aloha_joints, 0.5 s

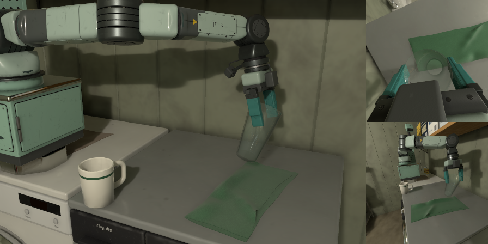R joints 6 84 79 61 -93 77 66, 643 198 169, 26 -4 -97, -17 -99 0, 86. Camera 820 -673 440, -41 86 -31, 90 43 0
[0.104, 1.460, 1.382, 1.064, -1.622, 1.348, 1.150, 0.91]

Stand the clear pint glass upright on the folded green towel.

[0.155, 1.470, 1.399, 1.064, -1.632, 1.349, 1.100, 0.85]
